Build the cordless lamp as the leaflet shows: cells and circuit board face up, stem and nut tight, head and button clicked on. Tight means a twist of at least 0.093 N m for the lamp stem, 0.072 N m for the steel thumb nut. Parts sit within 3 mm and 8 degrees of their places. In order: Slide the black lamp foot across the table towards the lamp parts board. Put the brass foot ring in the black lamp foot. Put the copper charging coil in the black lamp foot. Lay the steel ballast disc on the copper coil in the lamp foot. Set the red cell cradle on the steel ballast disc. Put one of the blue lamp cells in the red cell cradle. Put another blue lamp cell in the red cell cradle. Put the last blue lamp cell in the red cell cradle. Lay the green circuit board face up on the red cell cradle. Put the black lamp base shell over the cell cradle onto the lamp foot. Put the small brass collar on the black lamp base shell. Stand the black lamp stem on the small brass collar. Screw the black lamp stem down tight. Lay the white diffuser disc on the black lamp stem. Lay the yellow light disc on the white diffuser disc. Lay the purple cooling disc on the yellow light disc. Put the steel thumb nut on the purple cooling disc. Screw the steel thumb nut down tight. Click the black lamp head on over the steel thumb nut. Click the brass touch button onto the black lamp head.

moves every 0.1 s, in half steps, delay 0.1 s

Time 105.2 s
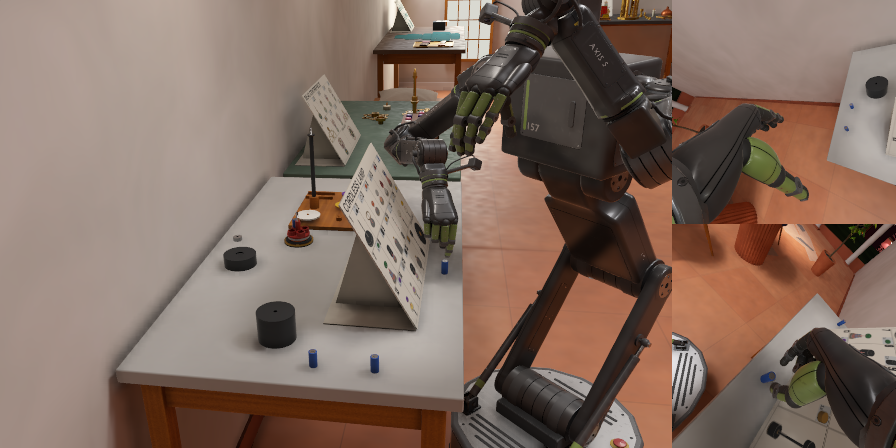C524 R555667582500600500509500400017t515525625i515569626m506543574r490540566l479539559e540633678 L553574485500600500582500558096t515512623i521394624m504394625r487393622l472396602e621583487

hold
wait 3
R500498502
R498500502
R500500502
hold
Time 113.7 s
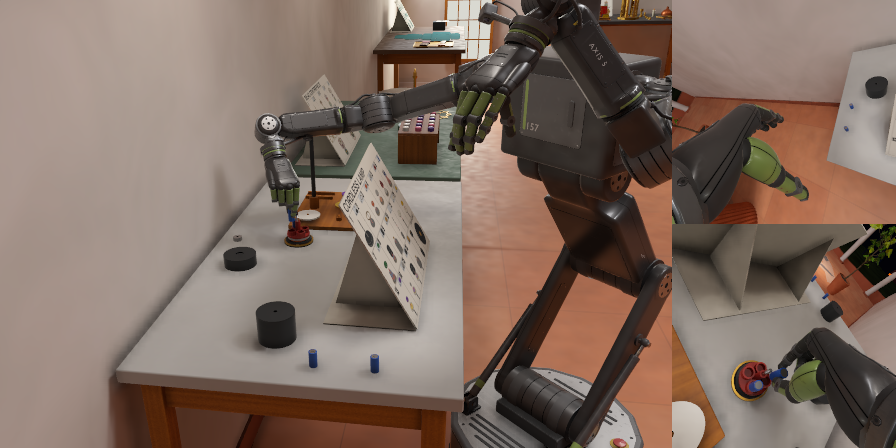C524 R463661630502600499539498408004t515533624i516559626m506544567r490541560l478540554e521608668 L553574486500600500582500558096t515512623i521394624m504394625r487393622l472396602e621583487

R502524500
R502510498
R504506500
R504508500
R504510500
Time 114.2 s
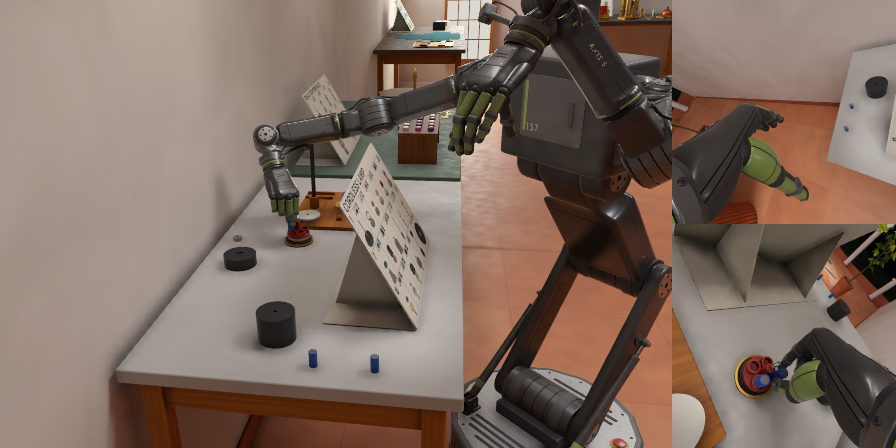C524 R463667630502600499541498409004t515533624i516559626m506544567r490541560l478540554e520609664 L553574486500600500582500558096t515512623i521394624m504394625r487393622l472396602e621583487

R502508500
hold
hold
hold
hold
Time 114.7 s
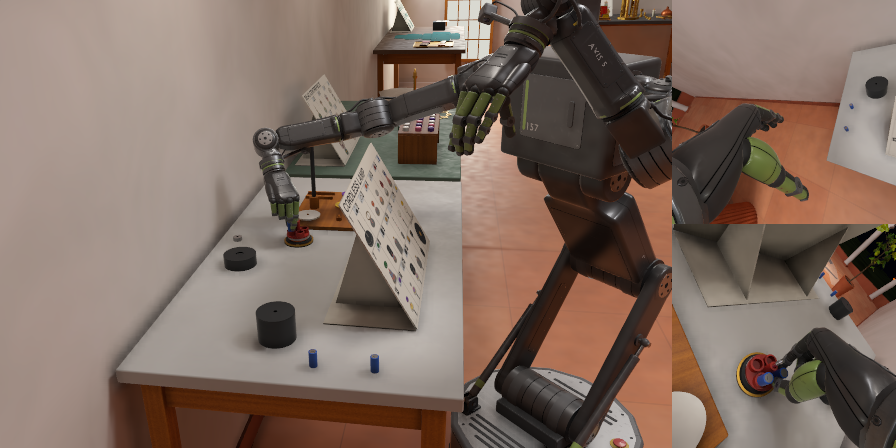C524 R462670630502600499541498409004t515533624i516559626m506544567r490541560l478540554e520609662 L552574485500600500582500558096t515512623i521394624m504394625r487393622l472396602e621583487

hold
R506498502
hold
R504496500
hold
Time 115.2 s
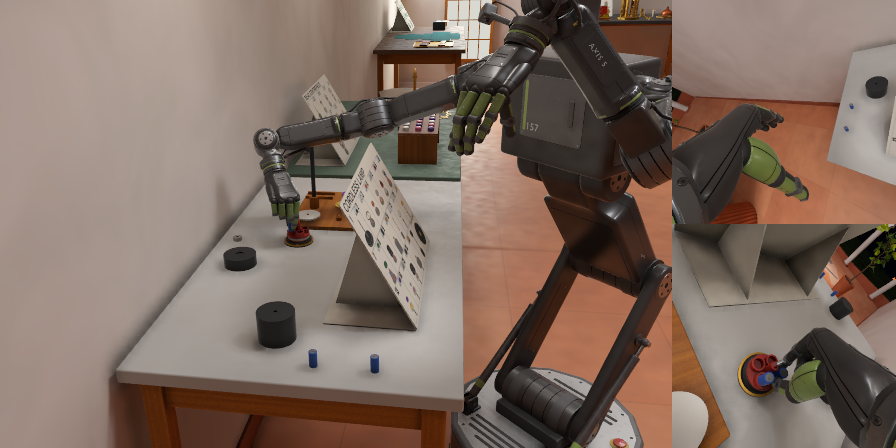C524 R463670630502600499541498409004t515533624i516559626m506544567r490541560l478540554e520610663 L553574485500600500582500558096t515512623i521394624m504394625r487393622l472396602e621583487

hold
Rt500505499i501495499
Rt500502500i500498500
Rt500499500i500501500
Rt500497500i499503500
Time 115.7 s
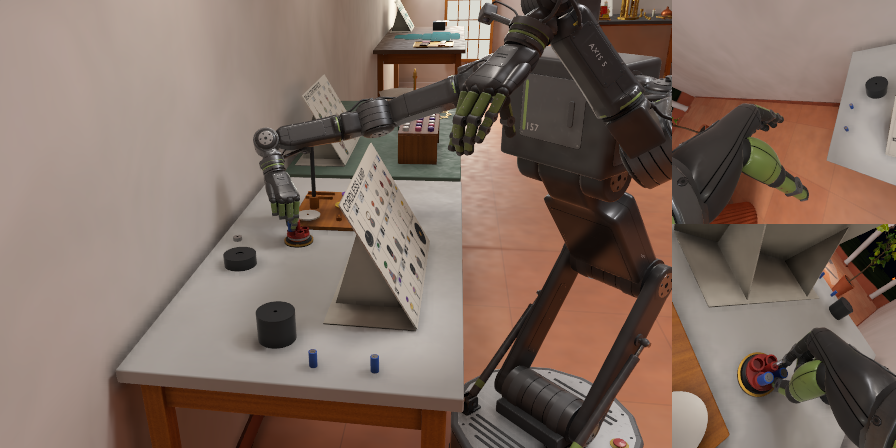C524 R463670630502600499541498409005t515532625i516560626m506544567r490541560l478540554e520610663 L553574485500600500582500558096t515512623i521394624m504394625r487393622l472396602e621583487

Rt500495499i499505499
Rt500494499i499507499m500500502r500500502l500500502
Rt500497500i500505500m500500505r500499503
Rm500500505r500498503l500500503
R504494500m500499503r500499503
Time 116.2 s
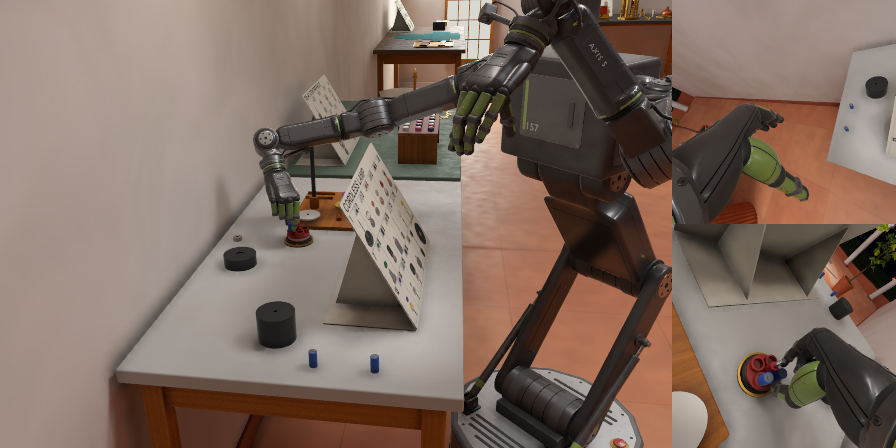C524 R463670630502600499541498409014t515526624i515567625m506544571r490540562l478540556e520610663 L553574485500600500582500558096t515512623i521394624m504394625r487393622l472396602e621583487

R504474500m500500502
R506450500m500500502l501500501
R510422502r500501502
R518406509
R531400519l500499501
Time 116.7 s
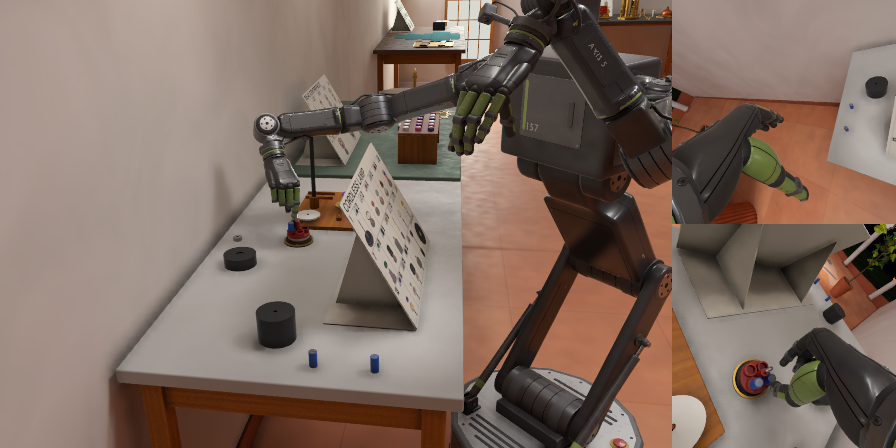C524 R463658631501600499541498409014t515527624i515567626m506543574r490540565l479540558e521608668 L552574485500600500582500558096t515512623i521394624m504394625r487393622l472396602e621583487

R545406528e521476573
R551408534
R549410534
R541424528
R531444519
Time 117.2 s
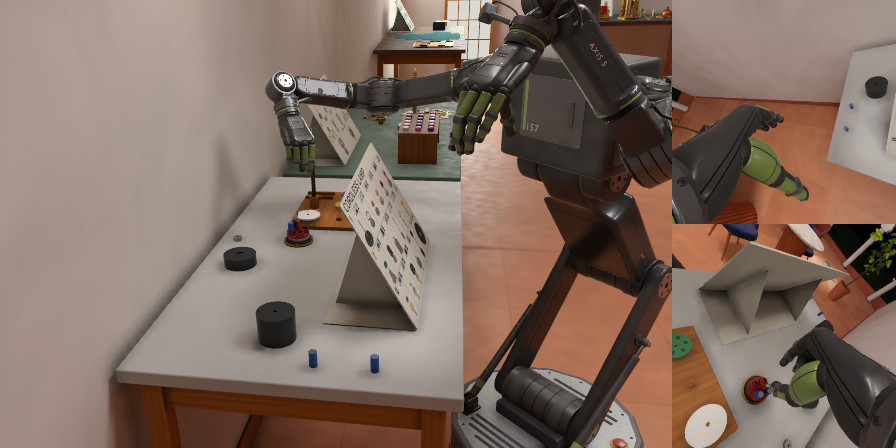C524 R474633638501600499541499409014t515527624i515567626m506543574r490540566l478539559e527601686 L553574486500600500582500558096t515512623i521394624m504394625r487393622l472396602e621583487

R520470511
R508488504
hold
hold
hold
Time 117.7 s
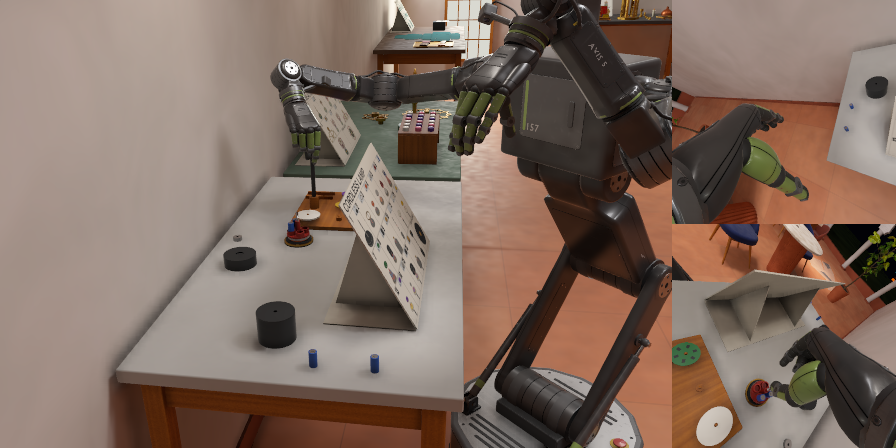C524 R477628641501600499541498409014t515527624i515567626m506543574r490540566l478539559e529599690 L552574485500600500582500558096t515512623i521394624m504394625r487393622l472396602e621583487

hold
B503502500
B510510500
B520520501
B530530501
B537537501
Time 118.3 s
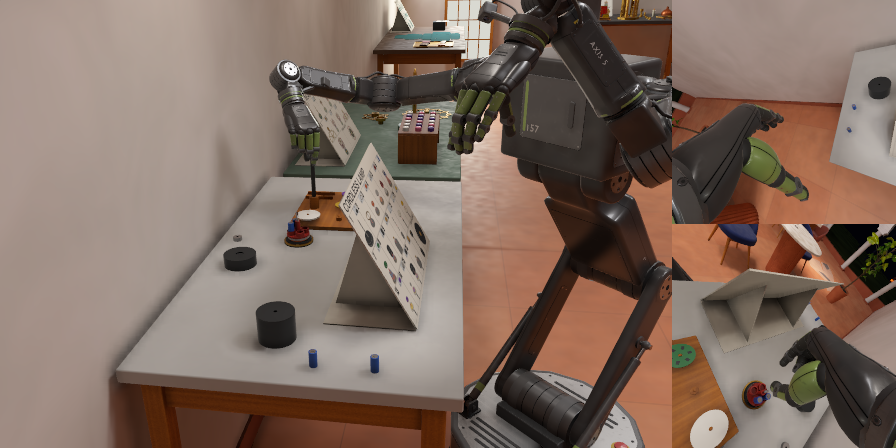C524 R476628636502600498541498409014t515527624i515567626m506543574r490540566l478539559e527599684 L552573482500600499582500558096t515512623i521394624m504394625r487393622l472396602e620583482

R500498490 B541541501
B542542502
B539539502
B533532501
B524524500
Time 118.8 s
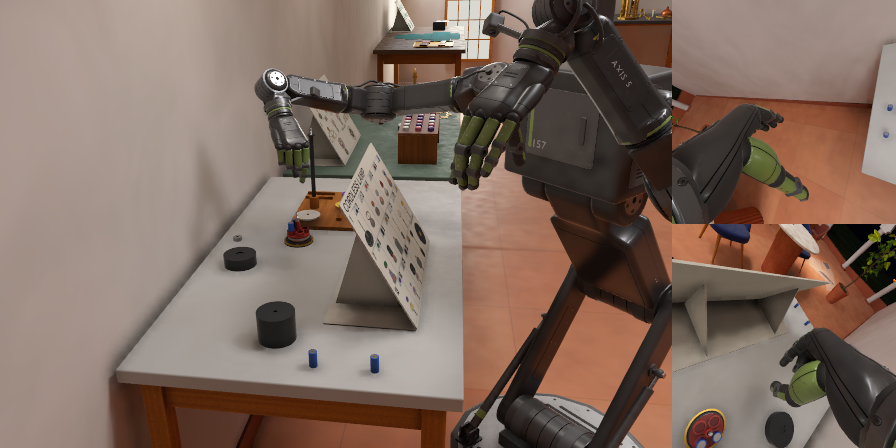C524 R471628603502600499542498409014t515527624i515567626m506543574r490540566l478539559e522599655 L547575449500600500581499558096t515512623i521394624m504394625r487393622l472396602e616583452

B514514500
hold
hold
hold
hold
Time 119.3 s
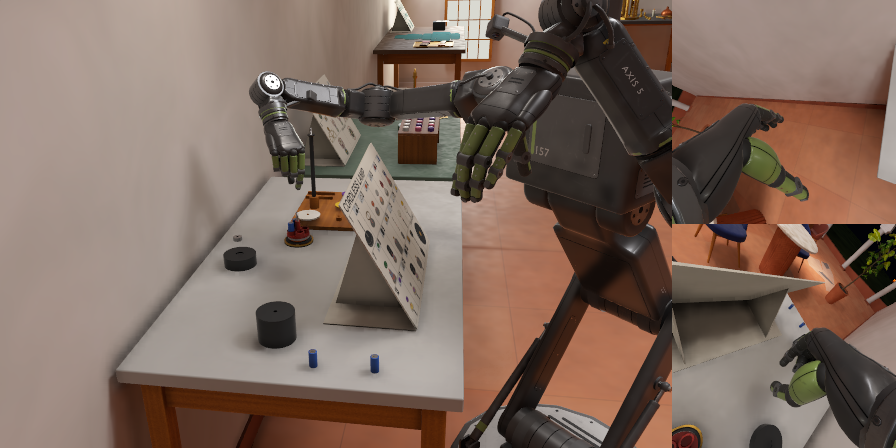C524 R470628595501600499542498409014t515527624i515567626m506543574r490540566l478539559e521598646 L546574440500600500581500558096t515512623i521394624m504394625r487393622l472396602e614583443

hold
hold
hold
hold
hold
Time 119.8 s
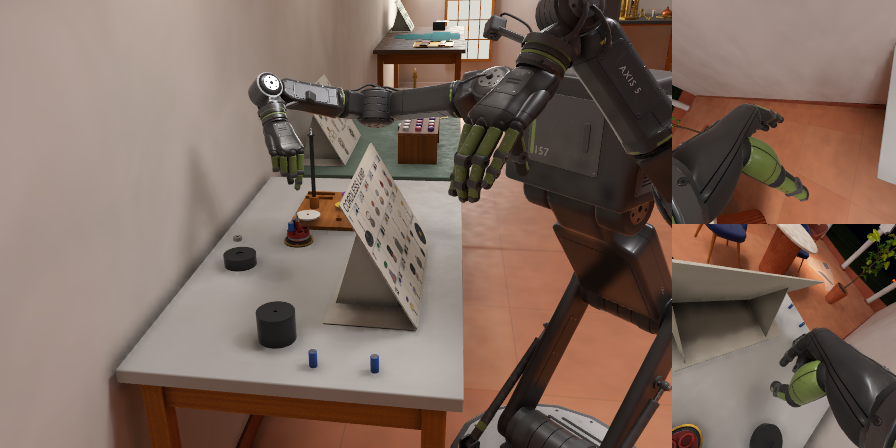C524 R469628594502600499542498409014t515527624i515567626m506543574r490540566l478539559e520599645 L546575440500600500581500558096t515512623i521394624m504394625r487393622l472396602e614583443

hold
hold
Re498488502
Re500476508
Re500474508
